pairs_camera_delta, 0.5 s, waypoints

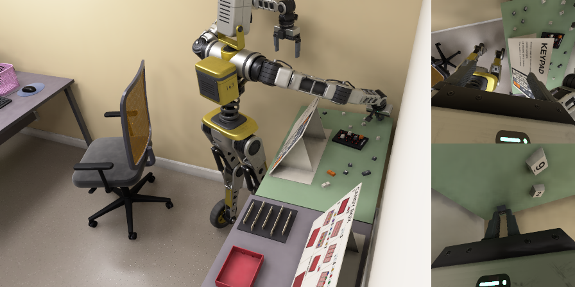R 841 -139 1931, 42 36 84, -81 -28 52, 15. L 330 -426 1750, 12 78 61, 66 39 -64, 110. Base. Camera 1197, -12 -78 -61

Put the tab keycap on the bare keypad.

R: position x=-4 y=-23 z=-18 rotation rx=+0.0 ry=+0.1 rz=+0.0 grip=-3 | L: position x=-1 y=+0 z=-1 | base forward=-1 left=+0 turn_left=+0.0
